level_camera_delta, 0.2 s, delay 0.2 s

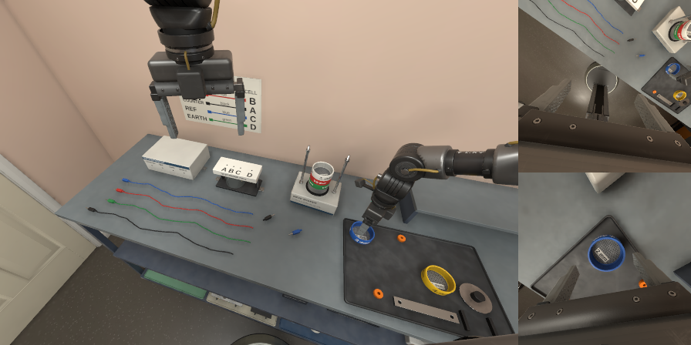R 380 642 379, 0 100 0, 67 0 74, 94. L -94 211 316, 0 100 0, 100 0 9, 110. Base. Camera 740, 0 72 70, 100 0 0

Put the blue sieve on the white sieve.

R506523497500500500500 L499500501 B500500500
